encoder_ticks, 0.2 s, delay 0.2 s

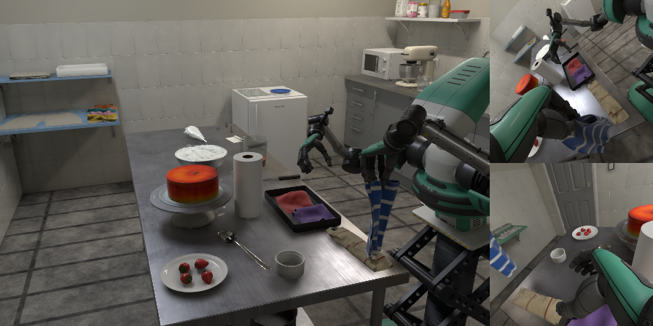R joints 20 58 23 125 100 -78 43, 430 -222 1069, -9 76 -65, 99 12 1, 66, tips 15 6 124, 21 88 125, 4 87 125, -12 88 122, -28 89 109. L joints 124 52 -79 91 132 -90 -39, 458 150 1153, 1 -1 -100, 1 100 -1, 0, tips 15 -39 125, 24 -50 126, 4 -48 125, -12 -47 122, -28 -49 109. Torso joints 189. Base. Camera 1156 1027 1594, -32 -89 -34, -94 34 -1
2275,2705,2312,3473,3191,1160,2542,66,15,6,124,21,88,125,4,87,125,-12,88,122,-28,89,109,3463,2639,1145,3085,3551,1024,1599,0,15,-39,125,24,-50,126,4,-48,125,-12,-47,122,-28,-49,109,189,0,0,2048

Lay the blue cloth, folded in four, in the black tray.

2273,2704,2314,3472,3191,1159,2540,66,15,5,124,21,88,125,4,87,125,-12,88,122,-27,89,109,3464,2637,1145,3085,3551,1025,1600,0,17,-63,116,20,-36,120,5,-43,123,-12,-47,122,-28,-49,109,189,0,-52,2047
